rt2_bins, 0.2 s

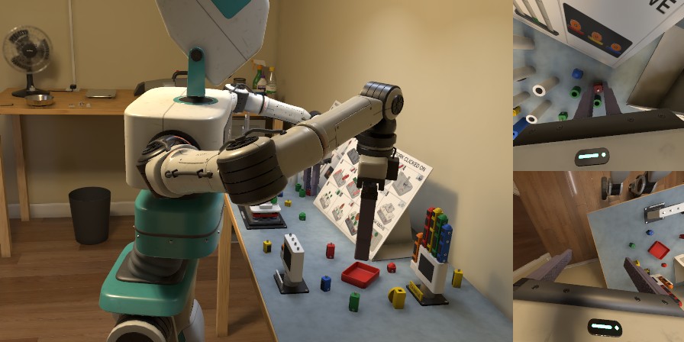R 430 -281 1117, 0 0 -100, 19 98 0, 128. L 399 618 866, 0 -1 -100, 73 -68 0, 21. Base. Camera 242 -1217 1553, -2 95 -32, 100 4 5

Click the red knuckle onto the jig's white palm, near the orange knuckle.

0 128 128 128 128 128 128 0 128 128 144 128 128 128 255 128 128 128
